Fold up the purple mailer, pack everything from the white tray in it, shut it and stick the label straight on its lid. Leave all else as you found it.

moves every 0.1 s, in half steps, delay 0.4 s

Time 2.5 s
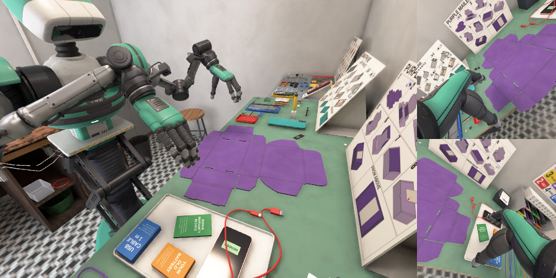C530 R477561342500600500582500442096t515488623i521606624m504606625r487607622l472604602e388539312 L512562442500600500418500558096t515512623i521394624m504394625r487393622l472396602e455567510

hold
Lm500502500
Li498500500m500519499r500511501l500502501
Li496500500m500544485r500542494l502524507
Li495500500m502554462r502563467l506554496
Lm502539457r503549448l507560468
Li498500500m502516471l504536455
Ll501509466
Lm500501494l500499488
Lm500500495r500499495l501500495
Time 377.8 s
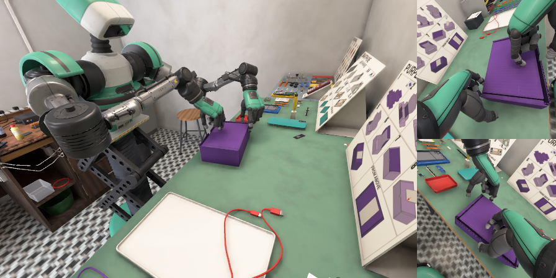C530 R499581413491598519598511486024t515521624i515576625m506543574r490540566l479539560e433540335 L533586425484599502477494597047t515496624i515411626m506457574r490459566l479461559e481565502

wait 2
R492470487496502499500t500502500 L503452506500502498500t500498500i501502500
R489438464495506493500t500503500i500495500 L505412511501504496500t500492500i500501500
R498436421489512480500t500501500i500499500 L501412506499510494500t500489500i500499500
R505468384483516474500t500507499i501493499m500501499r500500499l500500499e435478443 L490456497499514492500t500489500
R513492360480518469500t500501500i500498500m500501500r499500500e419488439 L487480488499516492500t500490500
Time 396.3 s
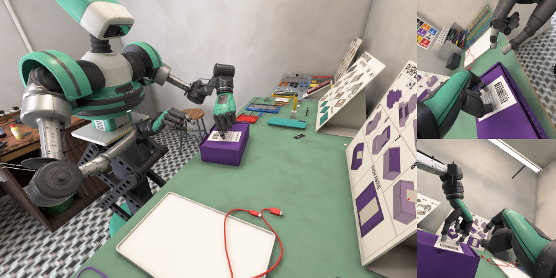C530 R480570394590534472526408472006t515532625i516562625m506543574r490540566l479539560e401575334 L509581400514599496524500597018t515476625i515431626m506456574r490460566l479461560e480569493

hold
Li500499500
L504506501500500500500
hold
hold
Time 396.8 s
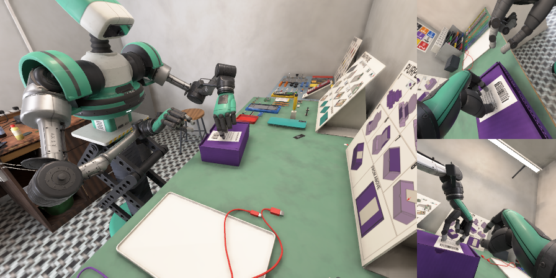C530 R480570394590534472526408472006t515532625i516562625m506543574r490540566l479539560e401575334 L510581400513599496528500596018t516476625i515431626m506456574r490460566l479461560e481568492

L500512500i500499500
L500516500t498501500
L500516502
Li500498500
L502516500
L498514502t500501500
L477500509
L455488518
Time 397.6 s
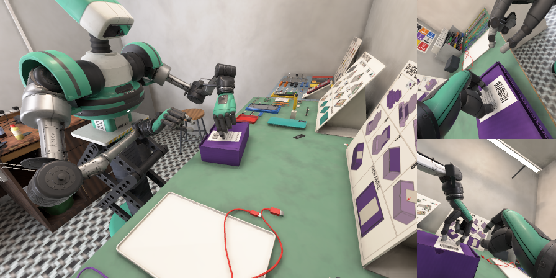C530 R480570394590534472526407472006t515532625i516562625m506543574r490540566l479539560e401575334 L510581400514599496528500596018t515476624i515430625m506456574r490460566l479461560e481568492

L453490518
L466502514t501500500i500501500
L481518506
L492522501
L498516500
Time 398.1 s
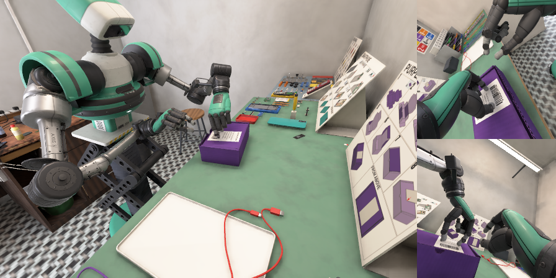C530 R481570394590534472526408472006t515532625i516562625m506543574r490540566l479539560e401575334 L504580402514599496528500596020t514477624i515429625m506456574r490460566l479461560e480570494

hold
hold
Lt501499501
hold
hold
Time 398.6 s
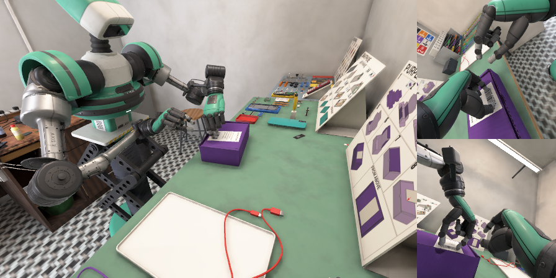C530 R480570394590534472526407472006t515532625i516562625m506543574r490540566l479539560e401575334 L501582403514599495528500596019t514477624i515430625m506456574r490460566l479461560e478571497

Lt502499500i500500501
hold
Lt503499500
R504496486500492502500t500494500i499506500 L502496500t503498500
R509488461495480507500t500488500i499511500e466440441 L504460501
R514480439492470511500t500495500i499505500e440404417 L508434515500496502500t502504500i501495500
R513478433492468513500t500494500i500506500e422390421 L512432546495488505500t499511500i500490500
R515478435492468513500t500491500i500509500e414388436 L516450579493482507500t499516500i500485500
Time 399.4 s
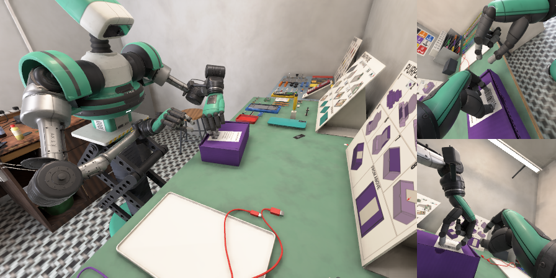C530 R480570394590534472526408472006t515532625i516562625m506543574r490540566l479539560e401575334 L500582403514599495529500596019t514477625i515431626m506456574r490460566l479461560e478571497

R516478438492468513500t500486500i500514500 L521464598491480509500t499518500i500484500
R517476436492466513500t500483500i500516500 L524470604491478509500t499517499i500485499
R515480435492466513500t500483500i500517500 L525474602490476511500
R513480433492468513500t500487500 L525472600492478511500t500505500
R513480433492468513500 L525472602492478511500
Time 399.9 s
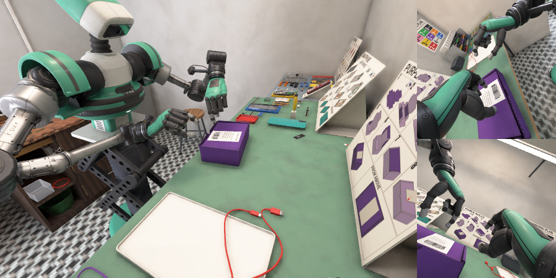C530 R484566380591542492540410487027t515518625i515576625m506543574r490540566l479539560e387554318 L503569413511599493520504598038t516489625i515416626m506456574r490460566l479461560e480568502

R513478435492468511500 L527472600493478509500
R512482441494470511500 L527474596491478509500
R511488449494474511500 L524476580493482507500
R506494467 L514486548497490506500
R502498486499496504500
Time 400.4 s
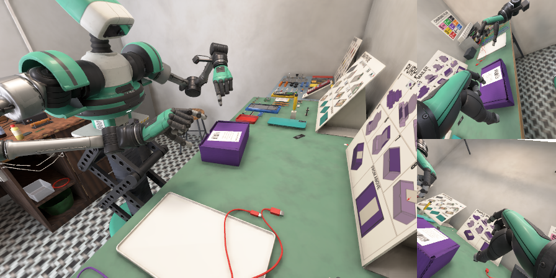C530 R488561365584552514551414506057t515497625i515595625m506543574r490540566l479539560e367533314 L509562439504599486500514599057t515502624i515405625m506456574r490460566l479461560e472567522

hold
hold
hold
L500500500
L502500500
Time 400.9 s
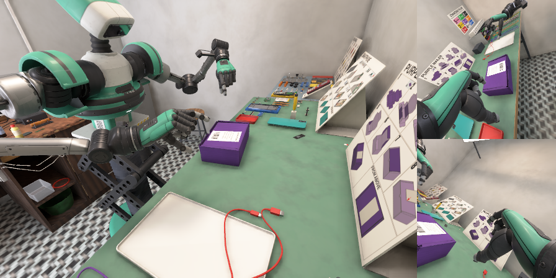C530 R489559356578557524555418516057t515497625i515595625m506543574r490540566l479539560e362529315 L512558452502598483489517598057t515502625i515405625m506456574r490460566l479461560e466565532

R502500502
hold
hold
L500500500
hold
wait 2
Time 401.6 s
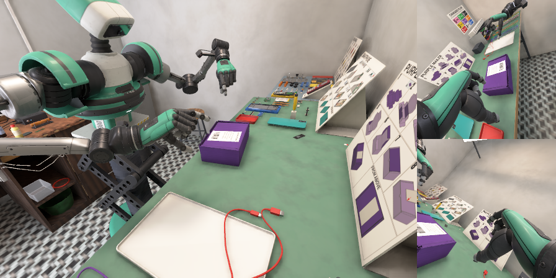C530 R489559357578557524555418516057t515497625i515595625m506543574r490540566l479539560e362529315 L513558452502599483489517598057t515502625i515405625m506456574r490460566l479461560e466565532

hold
hold
hold
hold
hold
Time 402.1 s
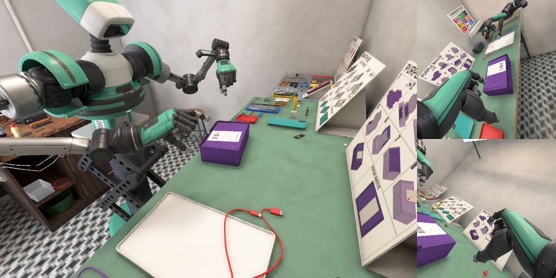C530 R489559357579557524555418516057t515497625i515595625m506543574r490540566l479539560e362529315 L513558452502599483489517598057t515502625i515405625m506456574r490460566l479461560e466565532

hold
hold
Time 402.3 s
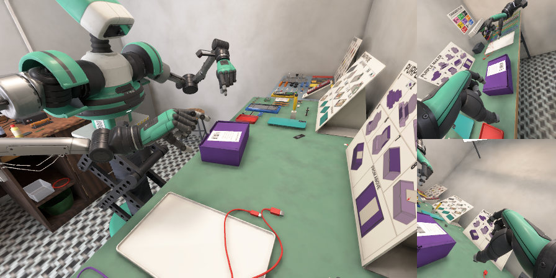C530 R489559357579557524555418516057t515497625i515595625m506543574r490540566l479539560e362529315 L513558452502599483489517598057t515502625i515405625m506456574r490460566l479461560e466565532

hold
hold
L500500500
done
